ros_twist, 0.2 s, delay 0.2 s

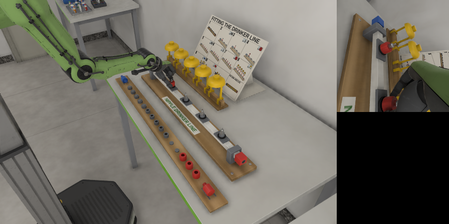R 586 -91 100, 31 -35 -89, 75 66 0, 14, tips 15 26 125, 15 67 126, 7 43 74, -10 41 66. Base. Camera -48 -939 786, 45 63 -63, 78 -62 -7

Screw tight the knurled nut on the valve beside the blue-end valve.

twist: {linear: {x: 0.002, y: 0.000, z: -0.002}, angular: {x: 0.28, y: 0.23, z: -0.36}}
gripper: {position: 0.000}
thumb: {thumb_x: 0.002, thumb_y: 0.038, thumb_z: -0.012}
index: {index_x: 0.005, index_y: -0.032, index_z: -0.010}
middle: {middle_x: 0.000, middle_y: 0.000, middle_z: -0.008}
ring: {ring_x: 0.000, ring_y: 0.000, ring_z: -0.008}
cmd_vel: {linear: {x: 0.000, y: 0.000}, angular: {z: 0.00}}
